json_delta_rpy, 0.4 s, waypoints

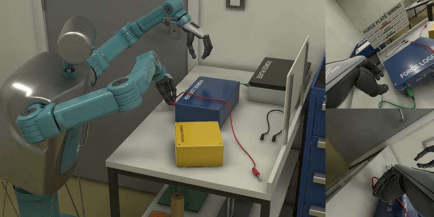R 495 228 44, 29 -5 -96, 16 99 0, 6, tips 15 36 124, 20 58 125, 4 57 125. L 580 398 173, 8 -14 -99, -99 9 -9, 24, tips 15 -27 124, 21 -66 125, 4 -66 125. Base. Camera 902 -1639 929, -21 88 -43, 98 22 -2

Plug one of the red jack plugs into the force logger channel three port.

{"right": {"position": {"x": 5.0, "y": -0.8, "z": 0.4}, "rotation": {"roll": 0.0, "pitch": -0.2, "yaw": 0.0}, "grip": 0.00, "thumb": {"thumb_x": 3.0, "thumb_y": 26.9, "thumb_z": -11.5}, "index": {"index_x": -0.7, "index_y": -19.2, "index_z": -8.2}, "middle": {"middle_x": 0.4, "middle_y": -9.1, "middle_z": -4.2}}, "left": {"position": {"x": 0.2, "y": -0.1, "z": 0.0}, "thumb": {"thumb_x": 0.0, "thumb_y": -0.1, "thumb_z": 0.0}, "index": {"index_x": 0.0, "index_y": -0.6, "index_z": 0.0}, "middle": {"middle_x": 0.0, "middle_y": -0.8, "middle_z": 0.0}}}
